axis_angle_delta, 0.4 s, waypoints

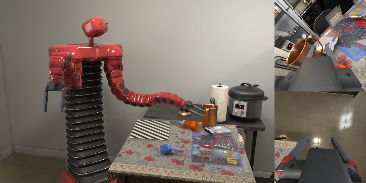R 709 -494 348, 31 -26 -91, -70 -72 -4, 80. L 705 580 133, 79 51 -34, 30 -80 -52, 34. Camera 2069 -869 779, -81 53 -24, 54 84 0

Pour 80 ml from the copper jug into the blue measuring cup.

right position: 0.0 0.0 0.0
left position: 3.6 2.3 -1.7; rotation: 0.08 -0.19 0.98 0.6
